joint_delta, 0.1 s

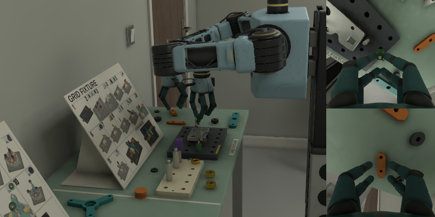R joints 81 65 -97 103 83 -76 12, 459 -314 38, 0 0 -100, 90 44 0, 32, tips 19 -24 131, 19 24 131, -19 24 131, -19 -24 131. L joints 84 -5 -97 97 -96 84 54, 304 -116 74, -1 1 -100, 67 -75 -1, 13, tips 19 13 130, 19 -16 131, -19 -7 128, -19 6 128. Torso joints 732. Base. Camera 17 1439 596, 25 -92 -30, -97 -25 -5

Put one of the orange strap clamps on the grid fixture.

R500500500500500500499499i500500500m500500500r500500500 L493500491498490490500487t500493498i500513495m500504498r500497498 B500500500
